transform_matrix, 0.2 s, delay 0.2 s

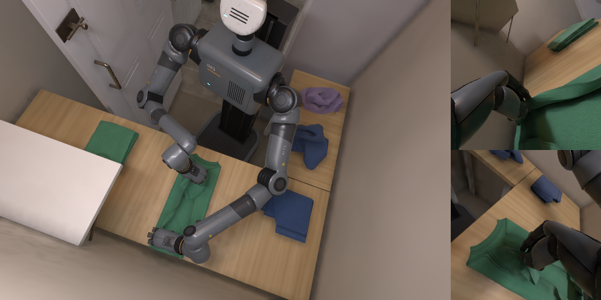R 435 69 888, 5 -24 -97, -22 94 -25, 0, tips 17 42 121, 24 57 124, 6 56 124, -13 52 121. L 704 99 848, 14 -34 -93, -36 86 -36, 0, tips 18 -43 121, 25 -58 124, 6 -58 124, -13 -54 121. Base. Camera 607 248 1887, -32 -12 -94, -56 82 8
right matrix: -0.974 -0.220 0.051 0.435 -0.226 0.944 -0.241 0.069 0.005 -0.247 -0.969 0.888; gripper: 0.000; thumb: 0.017 0.042 0.121; index: 0.024 0.057 0.124; middle: 0.006 0.056 0.124; ring: -0.013 0.052 0.121
left matrix: -0.925 -0.355 0.137 0.704 -0.381 0.861 -0.336 0.099 0.002 -0.363 -0.932 0.848; gripper: 0.000; thumb: 0.018 -0.043 0.121; index: 0.025 -0.058 0.124; middle: 0.006 -0.058 0.124; ring: -0.013 -0.054 0.121
base: 0.000 0.000 0.000

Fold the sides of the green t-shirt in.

right matrix: -0.974 -0.213 0.078 0.426 -0.226 0.918 -0.325 0.094 -0.002 -0.334 -0.942 0.859; thumb: 0.019 0.054 0.116; index: 0.023 0.047 0.121; middle: 0.006 0.052 0.123
left matrix: -0.943 -0.301 0.142 0.702 -0.333 0.849 -0.411 0.110 0.003 -0.434 -0.901 0.837; thumb: 0.019 -0.052 0.118; index: 0.024 -0.050 0.121; middle: 0.006 -0.053 0.122
